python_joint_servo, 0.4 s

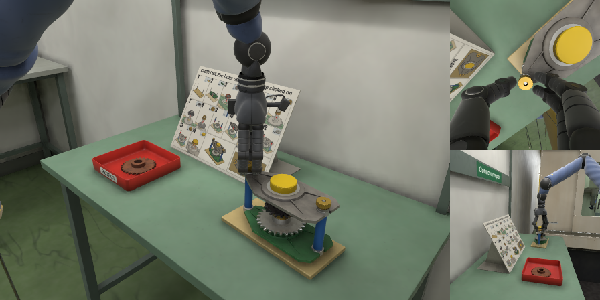R joints 28 133 -50 129 -55 20 -77, 299 -717 155, 0 0 -100, -100 -6 0, 32, tips 0 -28 177, 15 26 178, -15 27 178. Torso joints 588. Base. Camera -477 -731 562, 90 8 -44, 9 -100 0
arm.servo_j([0.481, 2.327, -0.880, 2.245, -0.964, 0.351, -1.346])
arm.gripper.move(0.032)
arm.move_thumb(0.000, -0.028, 0.177)
arm.move_index(0.015, 0.026, 0.178)
arm.move_middle(-0.015, 0.027, 0.178)
torso.move(0.588)
base.move(0.000, 0.000, 0.000)

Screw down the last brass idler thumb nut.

arm.servo_j([0.444, 2.354, -0.887, 2.251, -0.908, 0.357, -2.142])
arm.move_index(0.015, 0.027, 0.178)
